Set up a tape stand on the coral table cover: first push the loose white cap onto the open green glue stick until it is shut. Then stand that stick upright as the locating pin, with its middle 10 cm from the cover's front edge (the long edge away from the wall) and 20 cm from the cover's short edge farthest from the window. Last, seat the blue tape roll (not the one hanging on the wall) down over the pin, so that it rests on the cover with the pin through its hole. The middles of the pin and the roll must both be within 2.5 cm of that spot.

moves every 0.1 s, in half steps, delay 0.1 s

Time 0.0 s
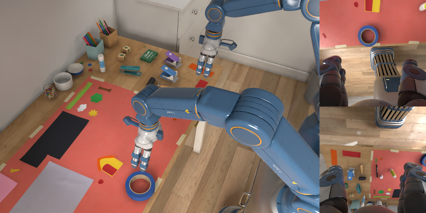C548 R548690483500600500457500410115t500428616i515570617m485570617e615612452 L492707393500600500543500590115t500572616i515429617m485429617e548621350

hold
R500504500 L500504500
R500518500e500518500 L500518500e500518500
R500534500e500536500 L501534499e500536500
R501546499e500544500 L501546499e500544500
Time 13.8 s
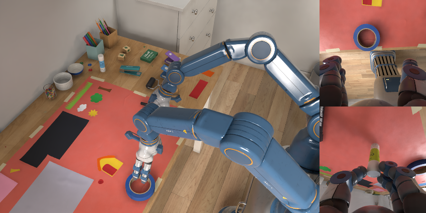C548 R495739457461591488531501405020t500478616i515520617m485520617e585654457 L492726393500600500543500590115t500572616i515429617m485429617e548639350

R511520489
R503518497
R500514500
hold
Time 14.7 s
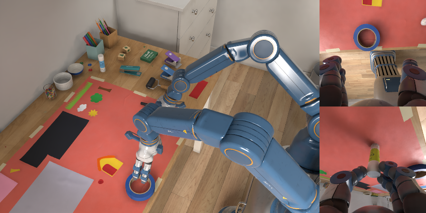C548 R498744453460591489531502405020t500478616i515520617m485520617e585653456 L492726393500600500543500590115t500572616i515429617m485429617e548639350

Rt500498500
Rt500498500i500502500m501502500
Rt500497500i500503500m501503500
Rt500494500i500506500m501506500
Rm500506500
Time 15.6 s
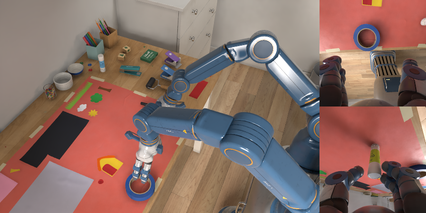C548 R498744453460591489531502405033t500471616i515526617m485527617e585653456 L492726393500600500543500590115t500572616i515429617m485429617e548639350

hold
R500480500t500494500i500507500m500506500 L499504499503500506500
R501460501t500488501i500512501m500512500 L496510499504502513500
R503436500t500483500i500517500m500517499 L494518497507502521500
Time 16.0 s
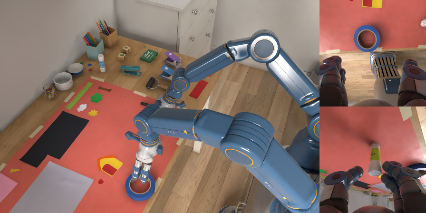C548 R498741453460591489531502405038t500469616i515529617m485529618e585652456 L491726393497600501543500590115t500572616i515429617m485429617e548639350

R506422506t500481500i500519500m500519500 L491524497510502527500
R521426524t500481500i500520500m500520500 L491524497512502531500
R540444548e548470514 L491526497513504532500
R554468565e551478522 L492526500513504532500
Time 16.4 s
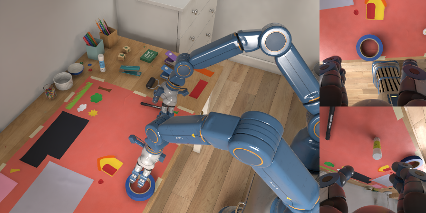C548 R501726457460591489530502405078t500449616i515549618m485549618e592645456 L489732393476597509545503589115t500572616i515429617m485429617e551636348

R559486572e551486531 L490528499512502531500
R561494574e550490532 L490530499512502531500
R561494574e547492529 L493530499513504532500
R561494574e547496526 L494530497513504532500
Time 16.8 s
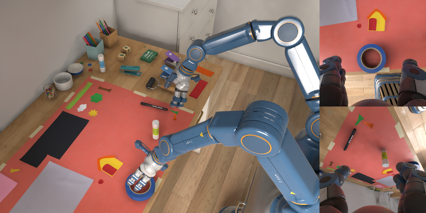C548 R515723473460591489530502405089t500443616i515555618m485555618e604642462 L487739392454587519546505589115t500572616i515429617m485429617e556634354

R560494573e544498524 L490526499513502532500
R557496570e538498521 L487522499512502534500
R550494563 L487522496510502532500
R539496546 L490522496509502528500e509566582
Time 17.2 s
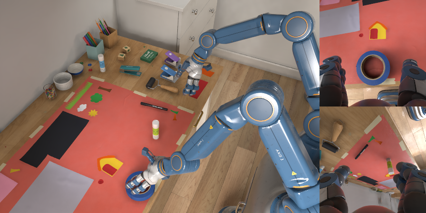C548 R527722489460591489531502405090t500443616i515555618m485556618e613641467 L485745392436572527547508588115t500572616i515429617m485429617e564641381

R526498531 L493518499507502521500e502556558
R513498515 L497514500504502513500
L499510499501500504500
hold
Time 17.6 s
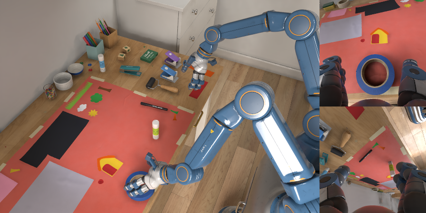C548 R532721495460591489531502405090t500443616i515555618m485556618e617641469 L484749391427561531547510588115t500572616i515429617m485429617e565652394

L500502500
hold
hold
hold
L500512500
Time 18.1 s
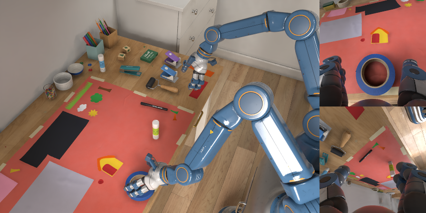C548 R532721495460591489531502405090t500443616i515555618m485556618e617641469 L484749391427561531546510588115t500572616i515429617m485429617e564653394

L501528501
L500540500
L500544500e486542520
L503538500e490538518
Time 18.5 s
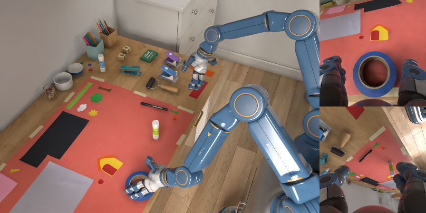C548 R532721495460591489531502405090t500443616i515555618m485556618e617641469 L484755392427561531546510588115t500572616i515429617m485429617e562658396

L503528500e490530513
L500522500e492522509
L499518499e494518506
L500510500
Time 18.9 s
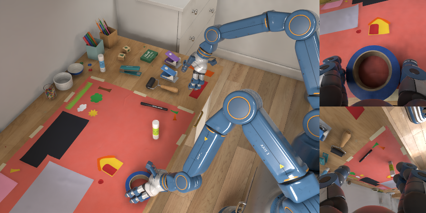C548 R532721495460591489531502405090t500443616i515555618m485556618e617641469 L484762392427561531546510588115t500572616i515429617m485429617e560665399

hold
hold
hold
Lt500498500i500503500
Lt500492500i500509500
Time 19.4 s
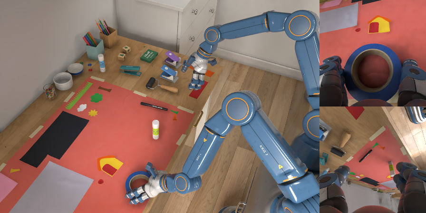C548 R532721495460591489531502405090t500443616i515555618m485556618e617641469 L484763392427561531546510588115t500572616i515429617m485429617e559666400

Lt500488500i500512500
Lt500492501i500503501m500502501
Lt500498503i500500502m500507503
Lt500496504i500502503m500512504
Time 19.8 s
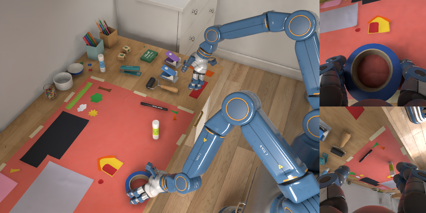C548 R532721495460591489531502405090t500443616i515555618m485556618e617641469 L484763392427561531546510588107t500563616i515439618m485429617e559666400

Lt500493504i500506503m500513505
Lt500491503i500507502m500510503
L500498500t500491502
L501482501
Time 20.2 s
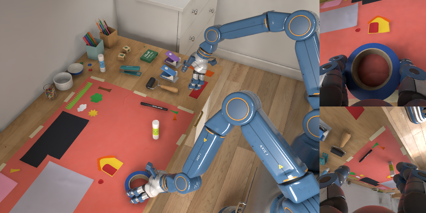C548 R532721495460591489531502405090t500443616i515555618m485556618e617641469 L484763392427561531546510588105t500564619i515441621m485433619e560666400

L501460507
L506434523m502510503e534444486
L510418538500502500500e551432483
L513412547500504500500e555428476
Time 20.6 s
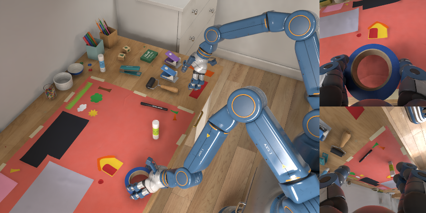C548 R532721495460591489531502405090t500443616i515555618m485556618e617641469 L484755394428561531546510588102t500562619i515443621m483433618e564658397

L515416554500504500500e556434471
L516426566500504500500e555450478
L520442579500504500500e551468491
L523466590500506500500e544492510
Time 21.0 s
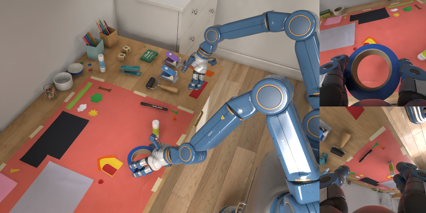C548 R532721495460591489531502405090t500443616i515555618m485556618e617641469 L488737406429562533549510586102t500562619i515443621m484433618e576644392

L525488597500506500500
L525498600500504500500
L525502600501504501500
L525504597501506501500i500501500m503510503
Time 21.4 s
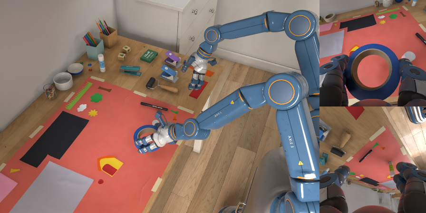C548 R532721495460591489531502405090t500443616i515555618m485556618e617641469 L493732428430562536552510585101t500562619i515443621m484433619e585645396

L525502595500506500500
L520502576
L517502556500502500500
L510500532
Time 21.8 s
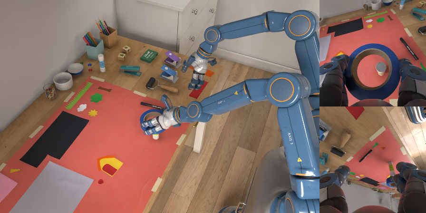C548 R532721495460591489531502405090t500443616i515555618m485556618e617641469 L497733448431562538555510583101t500562619i515444621m485433619e589651402

L504498513
L500498503
hold
hold
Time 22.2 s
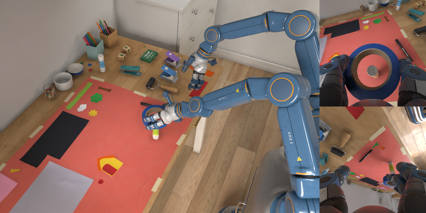C548 R532721495460591489531502405090t500443616i515555618m485556618e617641469 L499734453431562538555510583101t500562619i515444621m485433619e590652404

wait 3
L501498499
hold
Lm502511503
hold
hold
L501514496501500501500
L503532491
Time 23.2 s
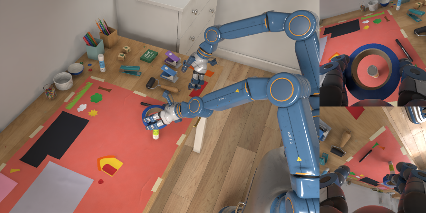C548 R532721495460591489531502405090t500443616i515555618m485556618e617641469 L499734452431562539555510583101t500562619i515444621m485434619e590652404

L503548494501500504500e514544531
L501556496e517556537
L503560497501500504500e512558534
L501560499e506554528
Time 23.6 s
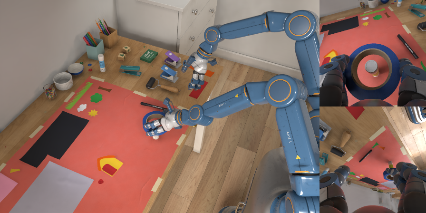C548 R532721495460591489531502405090t500443616i515555618m485556618e617641469 L499744451430560539555510583101t500562619i515444621m485434619e593661410

L501558499e502554524
L501554499e500550520
L500542500
L500530500
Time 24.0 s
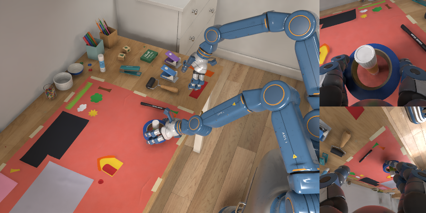C548 R532721495460591489531502405090t500443616i515555618m485556618e617641469 L499757451429559540555511583101t500562619i515444621m485434619e593673415

L501522499
L503516500
L501508501
hold
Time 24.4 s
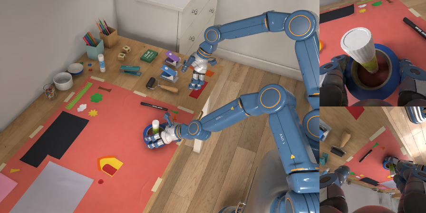C548 R532721495460591489531502405090t500443616i515555618m485556618e617641469 L499762451429559540555511583101t500562619i515444621m485434619e593678417

hold
Lt500495501m501509503
Lt500498500m500503501
Lt500501500i500499500m500499500
Li500498500
Lt500501501
hold
L501498499
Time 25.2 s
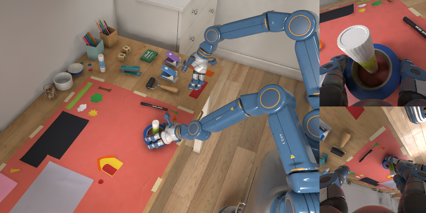C548 R532721495460591489531502405090t500443616i515555618m485556618e617641469 L499763451429559540555511583105t500565618i515443621m484432618e593678417

L503488497
L507474496
L515458490
L525446486t500502499i500495499m500499500
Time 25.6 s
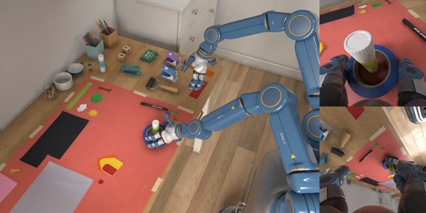C548 R532721495460591489531502405090t500443616i515555618m485556618e617641469 L500760451429558540555511583105t500565619i515442621m485432618e593675416

L535432478t500505498i500491498m500498500e539438477
L545424474t500506497i500490497m500498499
L551422471i500492497
L549424470i500494498
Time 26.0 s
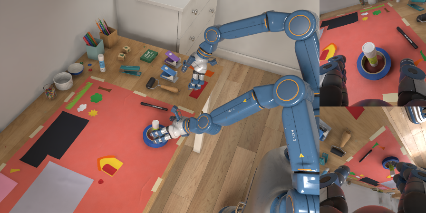C548 R532721495460591489531502405090t500443616i515555618m485556618e617641469 L509743445429558540555511583114t500569617i515435619m485431618e604657408

L548428471t500502499m500499499
L542434474
L532450481m500499500
L520468489
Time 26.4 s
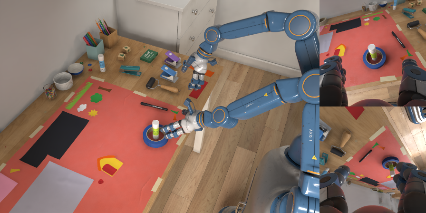C548 R532721495460591489531502405090t500443616i515555618m485556618e617641469 L518730440429558540555511583115t500571616i515430618m485430617e612647400

L508486494
L501494499
hold
hold
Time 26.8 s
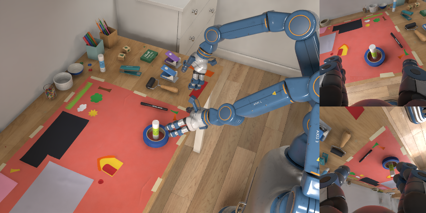C548 R532721495460591489531502405090t500443616i515555618m485556618e617641469 L521725438429559540555511583115t500572616i515430618m485429617e614643396

hold
hold
hold
hold
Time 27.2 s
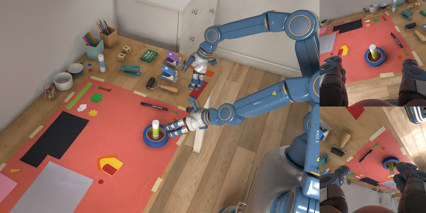C548 R532721495460591489531502405090t500443616i515555618m485556618e617641469 L521725438429559540555511583115t500572616i515430618m485429618e614643396

hold
hold
hold
hold
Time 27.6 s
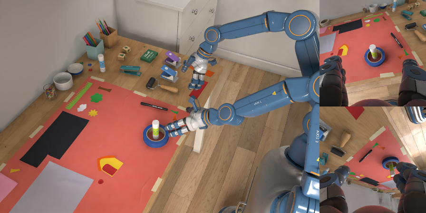C548 R532721495460591489531502405090t500443616i515555618m485556618e617641469 L521725438429559540555511583115t500572616i515430618m485429618e614643396

done
